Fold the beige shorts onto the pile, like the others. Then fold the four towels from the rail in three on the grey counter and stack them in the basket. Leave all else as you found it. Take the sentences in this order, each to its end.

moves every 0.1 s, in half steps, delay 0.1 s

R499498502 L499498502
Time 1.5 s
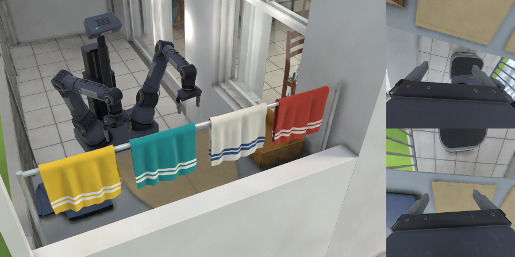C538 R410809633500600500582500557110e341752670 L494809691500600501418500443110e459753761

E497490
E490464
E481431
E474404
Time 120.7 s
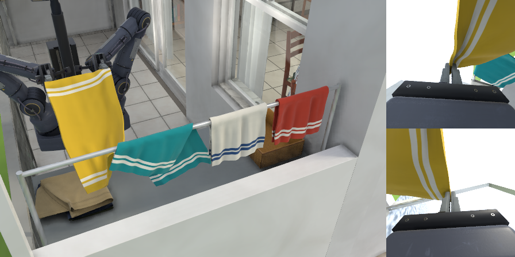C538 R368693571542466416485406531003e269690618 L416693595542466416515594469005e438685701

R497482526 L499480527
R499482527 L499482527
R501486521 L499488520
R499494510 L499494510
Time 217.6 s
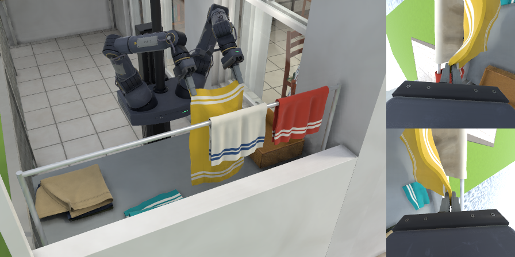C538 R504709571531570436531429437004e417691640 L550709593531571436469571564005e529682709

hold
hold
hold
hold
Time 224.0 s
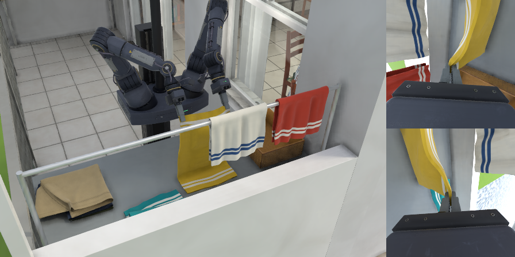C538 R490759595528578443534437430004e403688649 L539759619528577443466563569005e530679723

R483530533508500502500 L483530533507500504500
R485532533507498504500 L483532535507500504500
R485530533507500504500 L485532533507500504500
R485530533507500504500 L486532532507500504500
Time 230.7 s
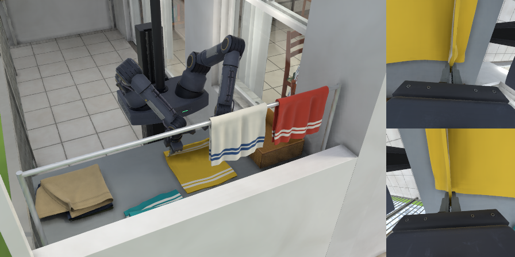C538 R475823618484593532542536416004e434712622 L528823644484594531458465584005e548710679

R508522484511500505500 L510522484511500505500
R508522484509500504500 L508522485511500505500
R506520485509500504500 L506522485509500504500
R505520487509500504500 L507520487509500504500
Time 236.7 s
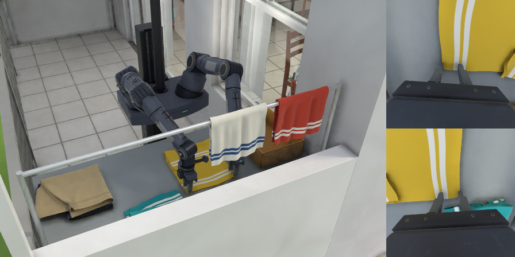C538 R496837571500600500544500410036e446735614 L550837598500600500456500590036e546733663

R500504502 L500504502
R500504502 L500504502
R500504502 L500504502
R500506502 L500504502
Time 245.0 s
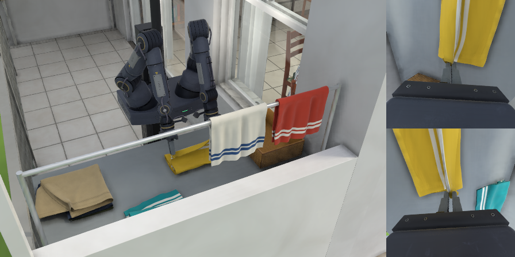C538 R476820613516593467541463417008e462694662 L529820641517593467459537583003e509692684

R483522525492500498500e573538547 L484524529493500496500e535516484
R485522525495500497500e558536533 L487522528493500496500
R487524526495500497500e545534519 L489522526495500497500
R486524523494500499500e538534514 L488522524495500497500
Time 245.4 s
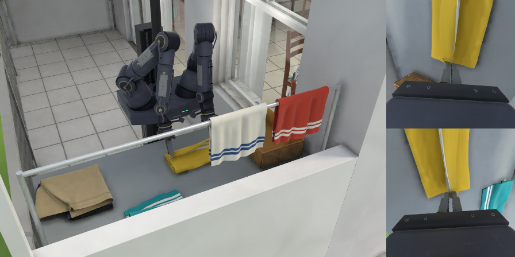C538 R473826619518590462540457419008e475701670 L526825647519590462460543581003e516695680

R486522521494500499500e534534511 L488522522
R489522520e536538513 L491522520496500499500
R491524518498500500500e536538513 L494524517496500499500
R492522516498500500500 L494522517497500497500
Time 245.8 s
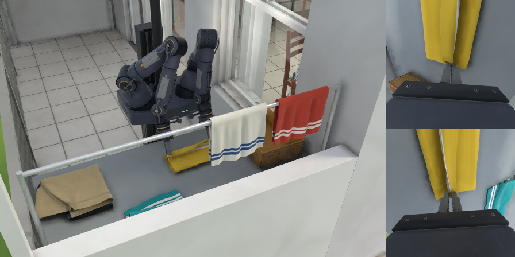C538 R471831623519589459540454420008e483709673 L524830651520589459461546580003e518701674

R493514511 L493512511
R495504505498500500500 L497504505
hold
hold
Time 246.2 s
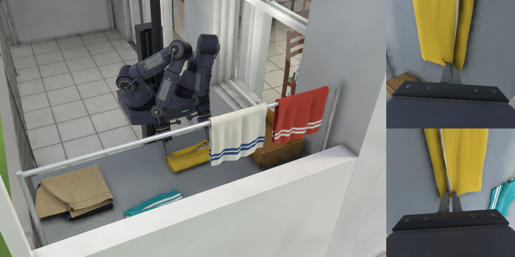C538 R470833624520588457540453421008e486713674 L523833653521588458461547579003e518704672

hold
R500498498502500500500 L503498497501500502500
R501498494504500501500 L504498493
R504498491506500501500 L504498491503500503500
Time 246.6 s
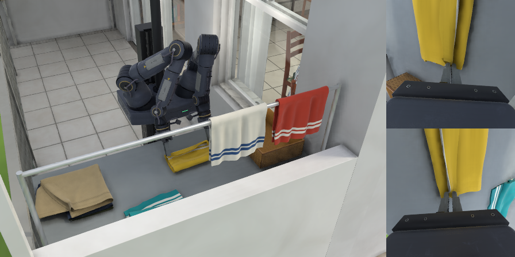C538 R470833624520588458540453421008e485712674 L523833652521589459461546579003e519703672

R502500490506500501500 L504498491504500501500
R504498491504500501500 L504498491504500501500
R501498494504500501500 L504498491503500503500
R501498496
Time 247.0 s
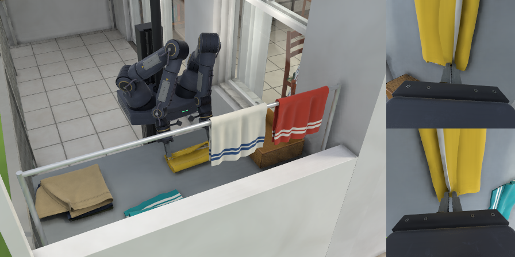C538 R472833622519590461540457419008e482709669 L524833650519590461460543581003e519702673

hold
hold
hold
R498498501502500500504 L500498502502500499514
R498498501504500501511 L500498500504500499516
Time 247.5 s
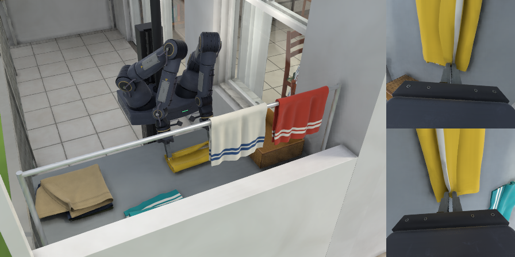C538 R472833621519591462540458419008e480707667 L525833650518591462460542581003e519701674

R498496500504500501500 L498496500504500501500
R498496500503500503518 L498496500504498501523
R498496501503500503500 L500496502504498501500
R500496502504498501500 L500498502504500501500
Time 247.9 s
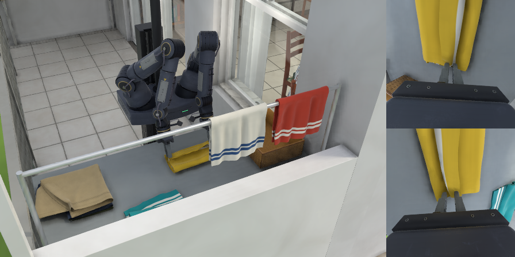C538 R472832621517592465541461417026e476705664 L525832649518592465459539582023e517700675

hold
L498498500
hold
hold
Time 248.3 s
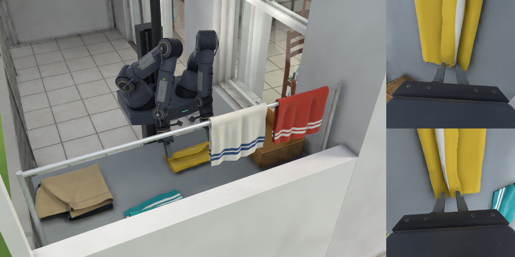C538 R472832621517593467541462417026e475704663 L525832649517593467459538583026e516700675

R502492500503500503500 L500490500503500503500
R505484497507502504500 L501482496507500504500
R507480496509502504500 L500480492509500504500
R508480492511500507503 L499480489511502507503
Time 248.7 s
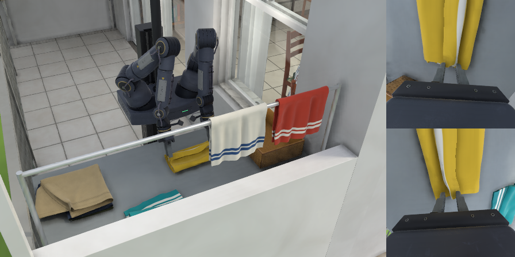C538 R472830621515594470541466415026e468699659 L525830648516594470458534584026e513697678

R511486490511500507503 L498486485511500507500
R513492489511500505493 L498494483511500505493
R517498488511500505500 L499498481511500505500
R518500486511500505486 L499500479511500505489
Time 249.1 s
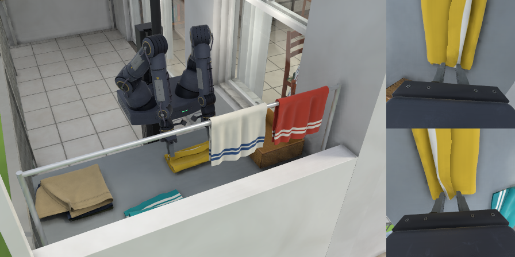C538 R475828618511597478543475413029e455696648 L525828645511597478457525587029e507696678

R519502488509500504500 L500504477511500505500
R519504488509500504496 L498506477509500504492e476520482
R519506490507500504500 L497506481507500504500e482520483
R515506491505500503500 L496504483505500503500e487516484
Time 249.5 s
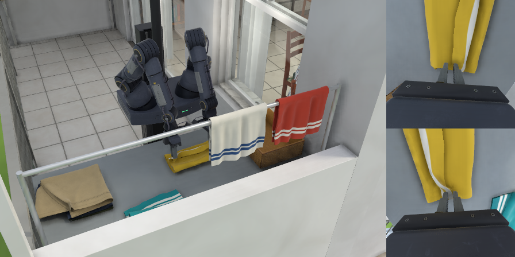C538 R479829616507598484544483412012e450698642 L525829640508599485456517588013e503699676

R509504496504500501500 L501502490e492510490
L500500498e499506496
L500500502500500500500
hold
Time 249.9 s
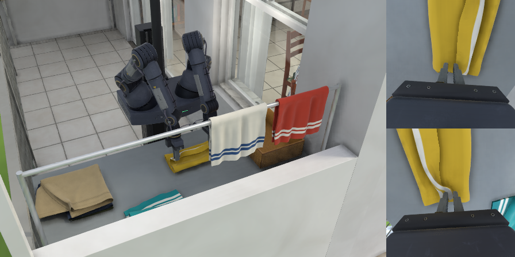C538 R481830614506599487544486411012e449701638 L525829637506599487456514589013e501701674

hold
R493498504500500500497
R487498509
R482498514
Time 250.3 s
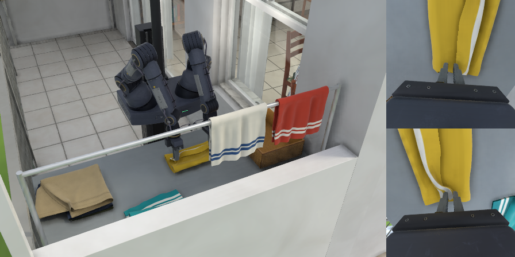C538 R480830615506599488544486411012e448700638 L525830637506599487456514589013e501701674

R482500516
R479500517
R479500517
R479502519
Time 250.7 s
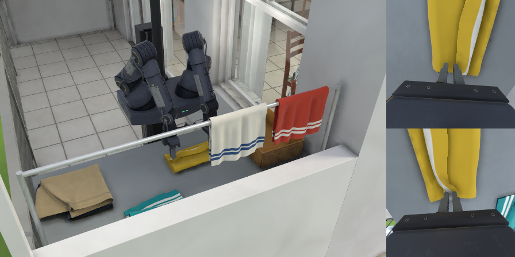C538 R475830618506599487544486411009e448698640 L525829637506599487456514589013e501701674

R481504518
R483506518
R485506519
R487506517
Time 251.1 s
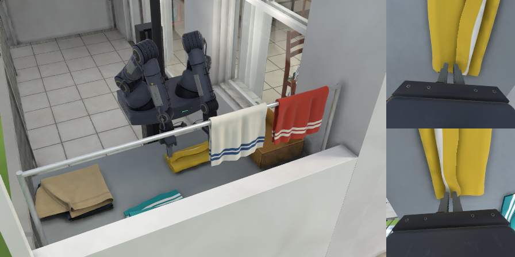C538 R472831621506599487544486411009e449698642 L525829637506599487456514589013e501701674

R490508516
R494504509
hold
hold
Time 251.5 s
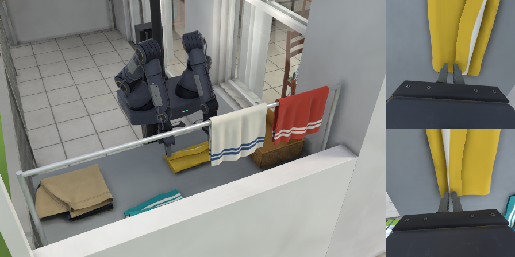C538 R470832624506599487544486411009e452698643 L525829637506599487456514589013e501701674

hold
R500500502500500500512
hold
hold
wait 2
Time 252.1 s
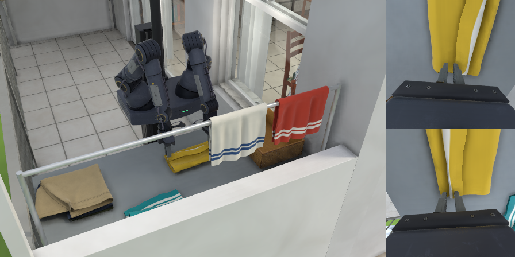C538 R470832624506599488544486411021e452698643 L525829637506599487456514589013e501701674

hold
R500498502500500500515
hold
R500500502500498500515
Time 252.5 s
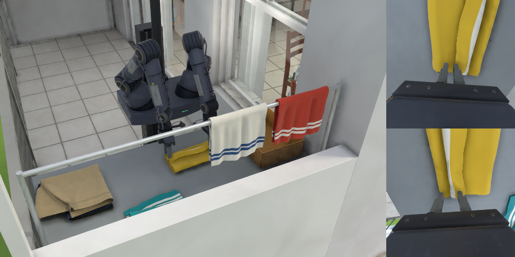C538 R470832624506599488544486411036e452698643 L525829637506599487456514589013e501701674

hold
R501498502500500500511
hold
hold
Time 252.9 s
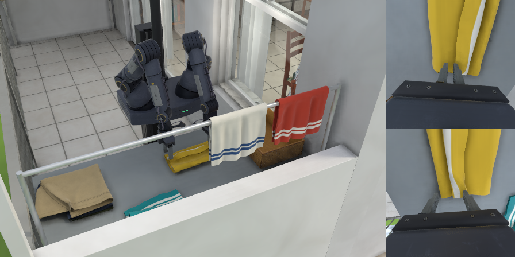C538 R470832624506599488544486411060e452698643 L525829637506599487456514589013e501701674

R499500504
hold
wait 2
R500492500
R500482498
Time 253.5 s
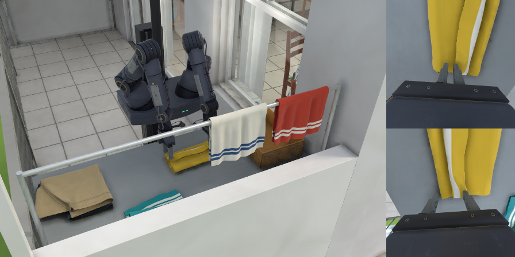C538 R470832624506599488544486411060e452698643 L525829637506599487456514589013e501701674

R502478499e471488499
R502476500e469486498
R502474500e473486501
R504474501e474486504
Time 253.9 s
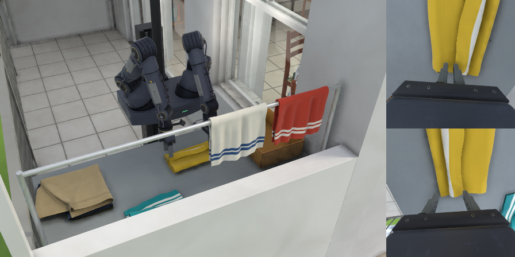C538 R471827623506599488544486411060e445695644 L525829637506599487456514589013e501701674

R504478499499500498500e479490503
R502482499
R500488500
R500496502
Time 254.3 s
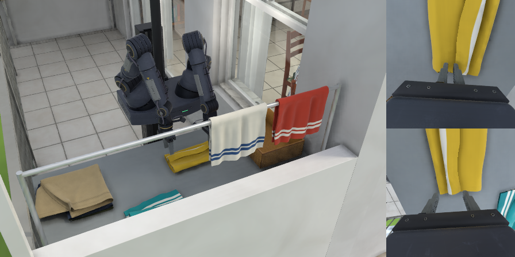C538 R472823623507599487544485411060e441692645 L525829637506599487456514589013e501701674

hold
hold
hold
R506500493503500503493 L499498498503500503503
R514500487507500504483 L500498494507500504497
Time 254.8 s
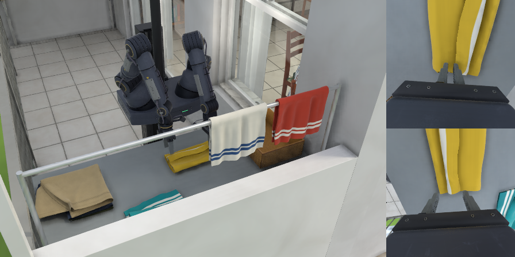C538 R472823623507599488544486411060e441693644 L525829637506599488456514589013e501701673

R517500484507500504500 L502500492507500504500
R517502482507502504472 L500500492507500504496
R519502482509500504500 L502500492509500504504
R519504482509500504486 L500500492509500504504
